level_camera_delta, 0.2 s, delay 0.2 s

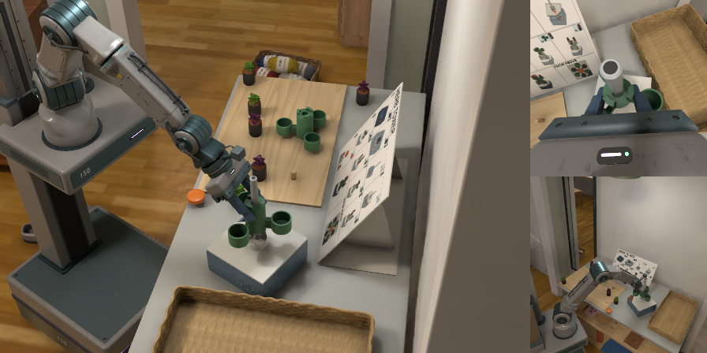R -59 1200 1153, 59 76 -29, -44 0 -90, 46. Camera 1399, -2 69 72, 100 3 0

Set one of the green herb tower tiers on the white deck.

R501526500500500500490
